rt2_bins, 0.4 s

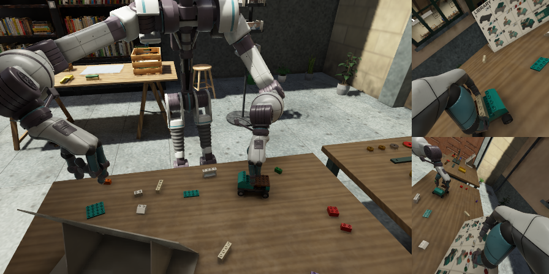R 765 -428 319, 0 0 -100, 52 86 0, 26, tips 22 26 153, 22 90 155, 9 54 92. L 625 119 75, 0 0 -100, -92 38 0, 36, tips 21 -20 153, 22 -97 155, 9 -56 79. Base. Camera 1313 -268 723, -83 23 -52, 27 96 -1

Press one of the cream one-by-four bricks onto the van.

0 128 128 128 128 128 128 200 128 128 128 128 128 128 128 128 128 129 128 125 128 128 128 210 128 128 128 128 128 128 128 128 128 128 128 128
